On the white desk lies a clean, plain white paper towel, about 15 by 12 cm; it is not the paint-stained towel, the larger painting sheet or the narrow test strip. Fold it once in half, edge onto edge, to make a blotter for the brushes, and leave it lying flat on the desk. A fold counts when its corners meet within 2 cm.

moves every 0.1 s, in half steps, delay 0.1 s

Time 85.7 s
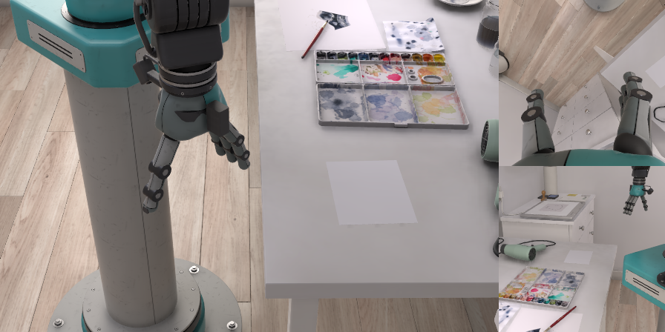C538 R484628409500600500570500571106t500436622i519562623m500562623r481562623

hold
R505502503500498500500t500503500i500496500m500496500r500496500
R512504507500496500500t500507500i500493500m500493500r500493500
R529506515500490500500t500510500i500491500m500491500r500491500
R546510523498484501500t500510499i500490499m500490499r500490499
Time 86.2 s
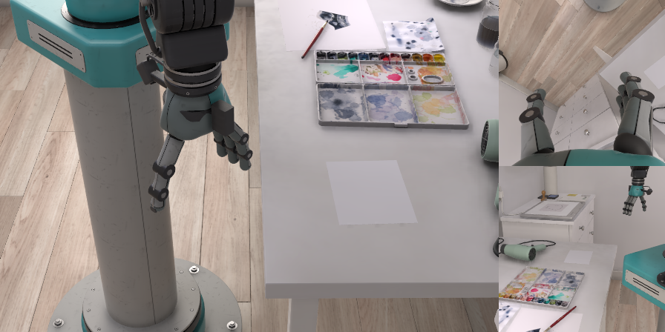C538 R487628411500600500568500574098t500443622i519555624m500555624r481555624

R563518535498478501500t500509499i500490499m500490499r500490499
R580524543498474501500t500508500i500489500m500489500r500489500
R589528546498470501500t500507500i500489500m500489500r500489500
R595530551498468501500t500506500i500489500m500489500r500489500
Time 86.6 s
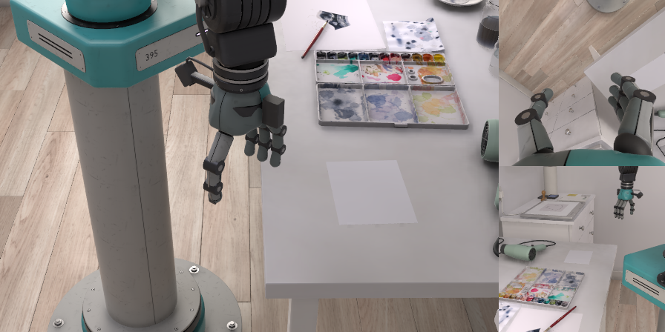C538 R503633420499600498553502585076t500452622i519542623m500542623r481542623

R592534550498468501500t500507500i500489500m500489500r500489500
R595538551498466501500t500508499i500488500m500488500r500488500
R592540548498466501500t500509499i500488500m500488500r500488500
R592544550498466501500t500510500i500494500m500494500r500494500
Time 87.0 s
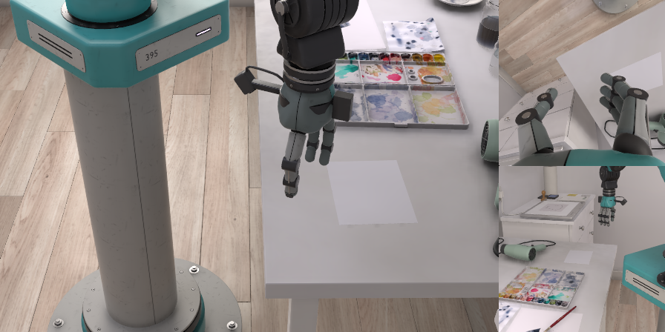C538 R522641430499600497531503595054t500460622i519529623m500529623r481529623

R585546546498468501500t500510500i500495500m500495500r500495500
R577548541498472501500t500510500i500496500m500496500r500496500
R568550536498474501500t500511500
R555548529498476499500t500504500i500497500m500497500r500497500
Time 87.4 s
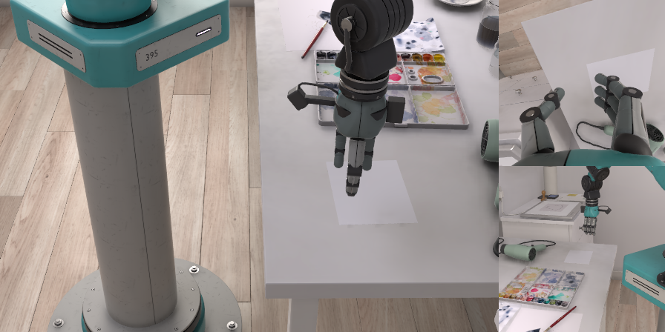C538 R539651439499600495510505599038t500470622i519524623m500524623r481524623

R544542523498480499500t500512497i500492498m500492498r500492498
R534536518500484500500t500502500i500499500m500499500r500499500
R522528511500490500500t500503500i500499500m500499500r500499500
R512520507500494500500t500499501i500504501m500504501r500504501
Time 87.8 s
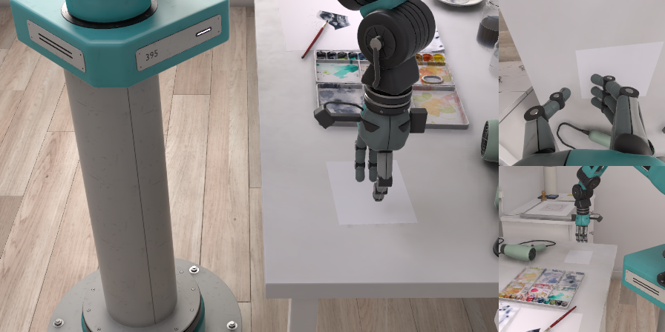C538 R546659443500600494498506600029t500476621i519520623m500520623r481520623

R507508504
R502504501500498500500i500502500m500502500r500502500
hold
hold
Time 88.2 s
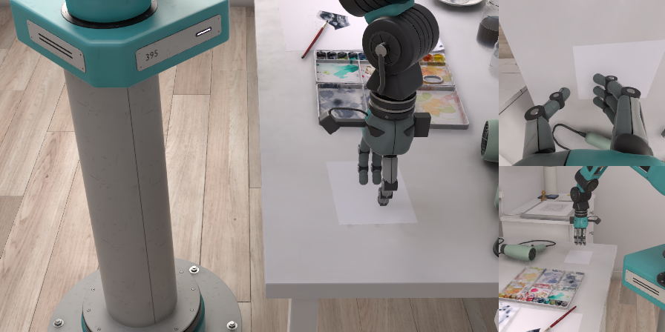C538 R547660444500600494496506600032t500475622i519522623m500522623r481522623

R500502500
R499512498
R501526498
R501538498
R501540498498500499500
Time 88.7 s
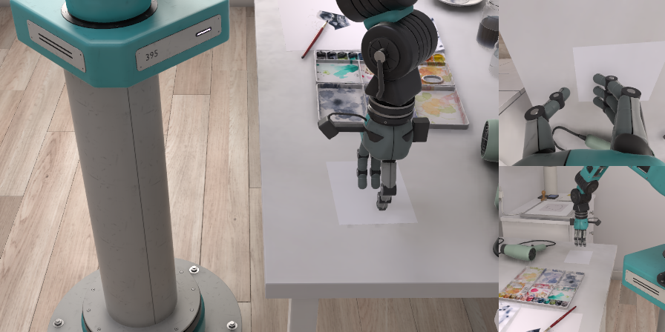C538 R547664444500600494496506600032t500475622i519522623m500522623r481522623

R499534498
R500522500
R500514500
R500508500
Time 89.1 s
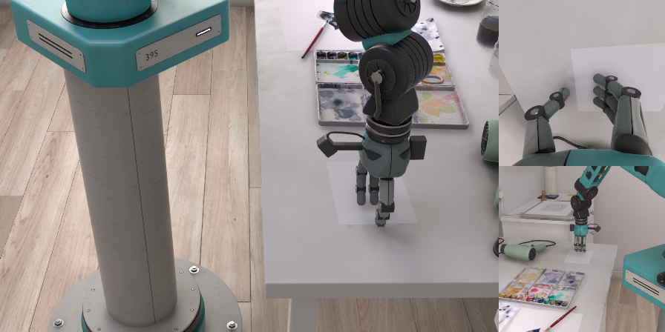C538 R547670443500600493496507600032t500475622i519522623m500522623r481522623

R500504500
hold
hold
R500502500
R500504500
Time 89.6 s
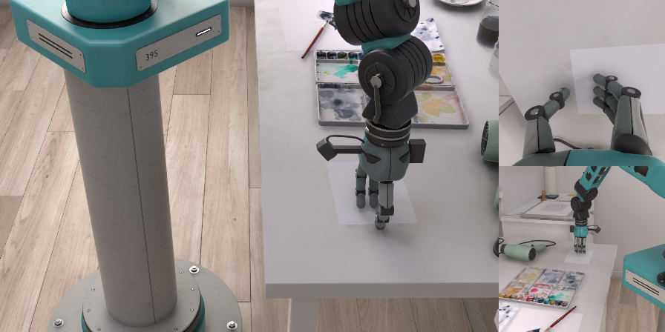C538 R547671443501600493496507600032t500475622i519522623m500522623r481522623

R500506500
R500506500
hold
Ri500501501
R498506499500504500500m500501501r500501501
R494506500500510500500
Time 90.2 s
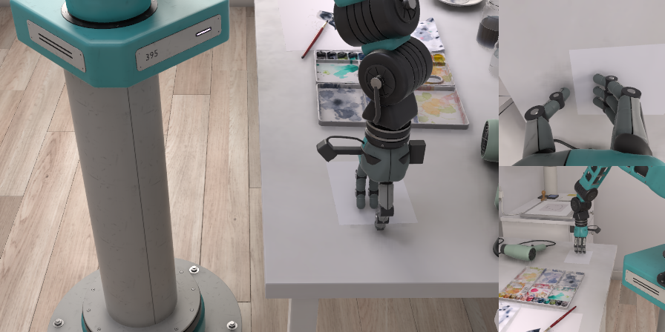C538 R547671443500600494497506600032t500475622i519522623m500522623r481522623

R486506502500520500500
R474506505500530500500
R465506509501538502500
R459506511501540502500i500502501
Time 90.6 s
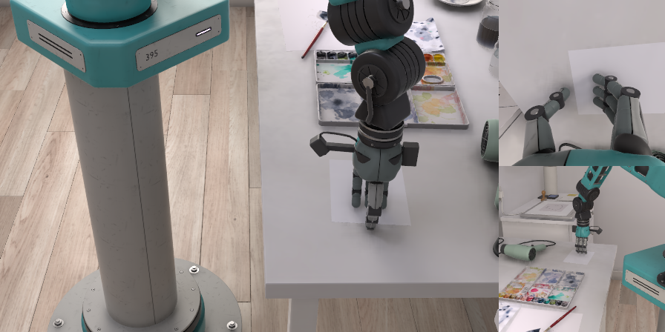C538 R543671444499600494516506598032t500475622i519522623m500522623r481522623

R454506514500540500500
R448506516500538500500m500502501
R446506516501538502500i500502501
R446506516501540502500r500501500
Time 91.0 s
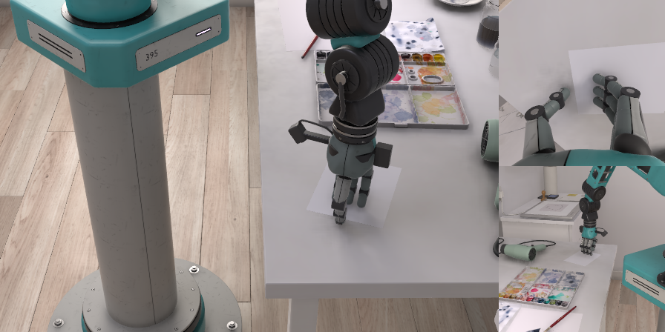C538 R533671447498600495543505590032t500475622i519522623m500523623r481523623

R445504519501540502500
R445504519499540502500i500502500r500501500
R447504518499538502500
R447504518501538502500m500501500
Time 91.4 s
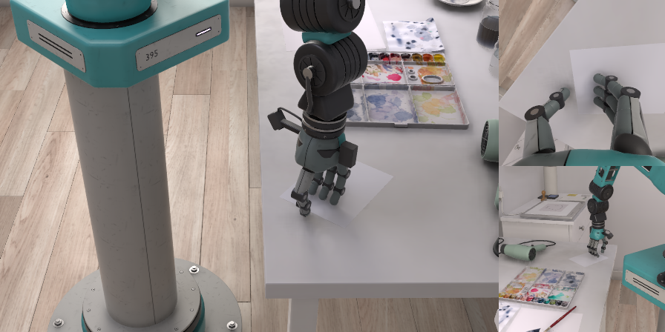C538 R522671450496600496567506574033t500475622i519523623m500523623r481523623

R447504518500540500500r500499500
R449504518500540500500
R451504519501540502500
R455502518501538502500
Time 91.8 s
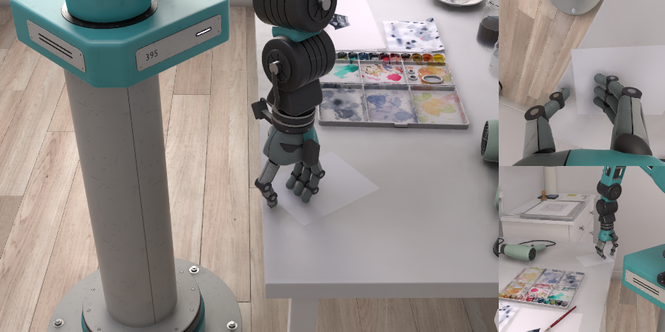C538 R512671454496600497585505553033t500475622i519524623m500524623r481523623

R458502520501540502500
R465502518501540502500i500500501
R471502516501538502500
R476504513500538500500i500499500m500499500
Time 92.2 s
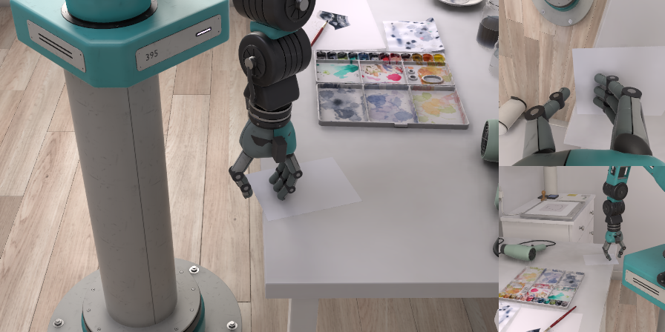C538 R505671457495600499596506527033t500475622i519524624m500524623r481523623

R482504511500540500500
R489504511501540502500i500499500
R494502508501530502500i500499500
R497502505501516502500
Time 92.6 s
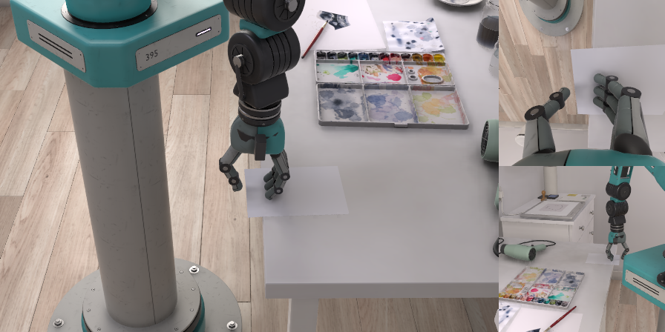C538 R502671459495600500600505501033t500475622i519523623m500523623r481522623

Ri500499500r500501500
hold
hold
R498498501500500494500
R496496501498500486500
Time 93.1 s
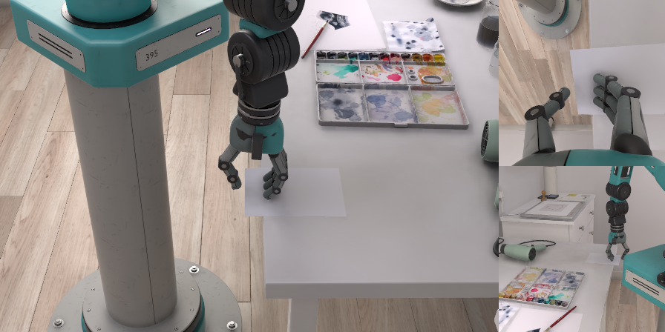C538 R502671459495600501600505499032t500475622i519523623m500523623r481523623

R492498500497500474500
R490504501499498465500
R487508499499500459500
R490510501500502454500i500501500
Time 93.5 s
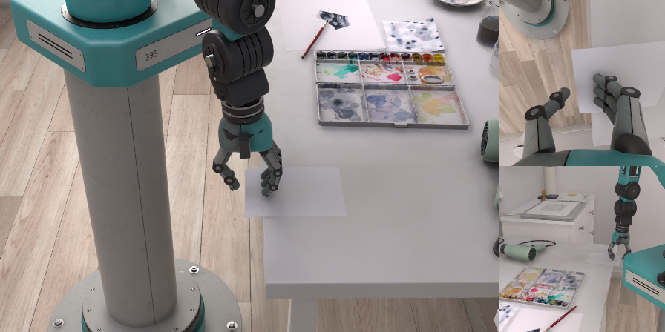C538 R501671459515599500599485499032t500475622i519522623m500523623r481523623

R492510500500502452500
R496510501497502451500
R500512500497502451500
R501510498499502451500
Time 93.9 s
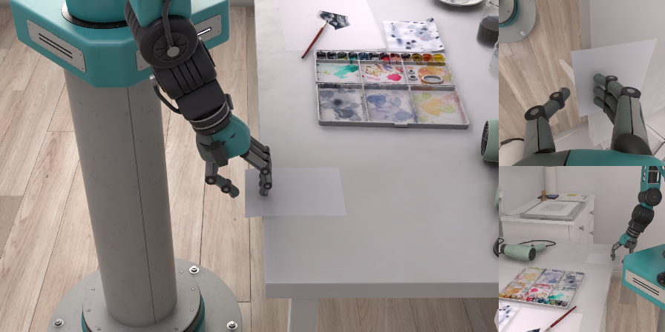C538 R500673460547588499588453498032t500476622i519523623m500523623r481523623

R506508498498502455500
R506504498497502457500
R506496498499500465500
R506486498499500473500
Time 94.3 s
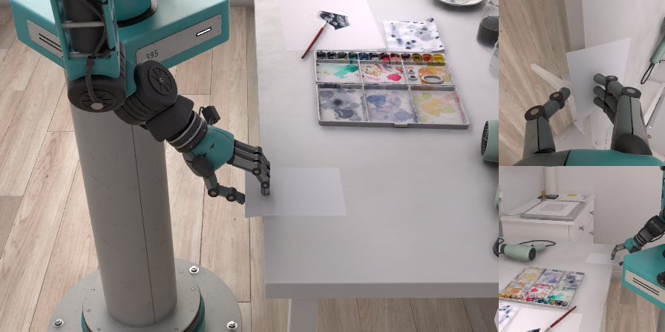C538 R501674459572570497570428498032t500475622i519523623m500523623r481523623

R504482501499500482500
R502482501
hold
R500496500
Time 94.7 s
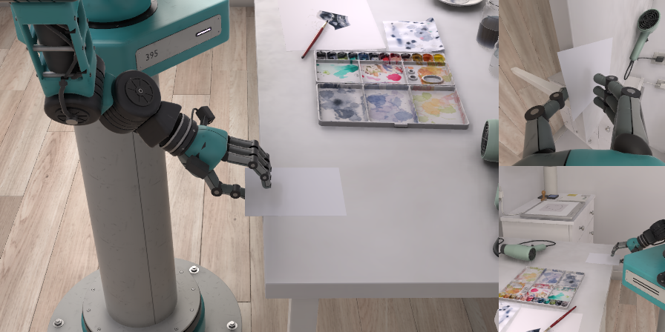C538 R502670459578562497562422498032t500476622i519523623m500523623r481523623

hold
hold
Rt500507500i500492500m500493500r500492500
Rt500516500i500492501m500491501r500492501
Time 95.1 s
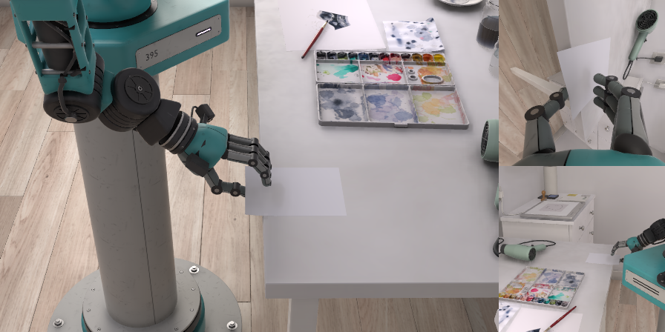C538 R502670459578562497562422498030t500477622i519522623m500521623r481522623

Rt500516500i500492501m500491501r500492501
Rt500513499i500490500m500490499r500491500
Ri500492499m500490498r500492499
Rm500492498r500494499
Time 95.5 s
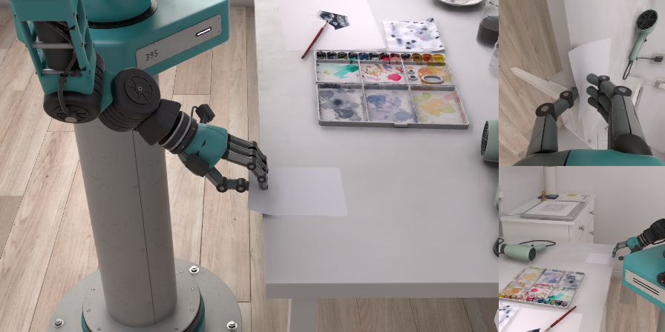C538 R502670459578562497562422498003t500492621i519511624m500510623r481511624

hold
hold
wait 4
R502496501501500502500
R505490503500502508500
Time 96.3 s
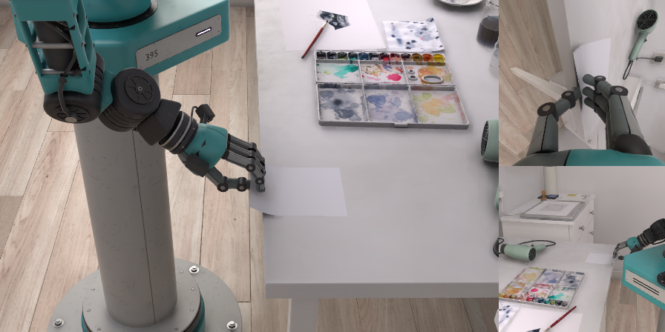C538 R502670459578562497562422498000t500492621i519509623m500507623r481509623

R509480502501500520500
R515472500502500531500
R521466501502500539500
R523464500503500543500
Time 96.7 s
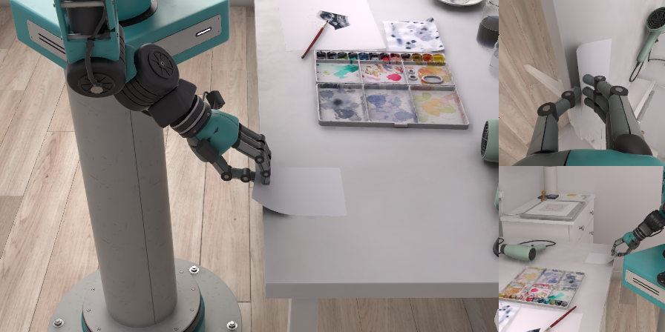C538 R505665460564576498576436497000t500492621i519509623m500507623r481508623

R527462499502500547500
R531466498503500549500
R535470499503500551500
R536476496504500553500
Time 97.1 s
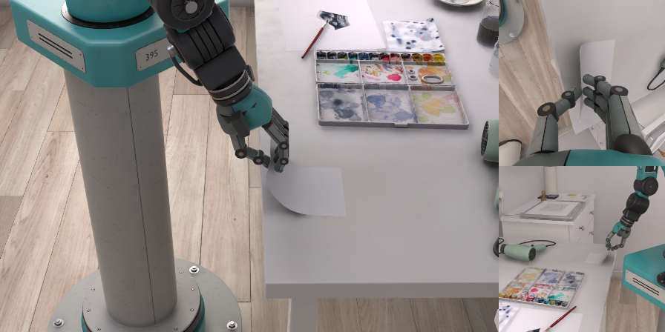C538 R510658459535594499594465497000t500492621i519509623m500507623r481508623

R538482496502500555500
R540490495502500555500
R541498497502500555500
R539508498502500555500
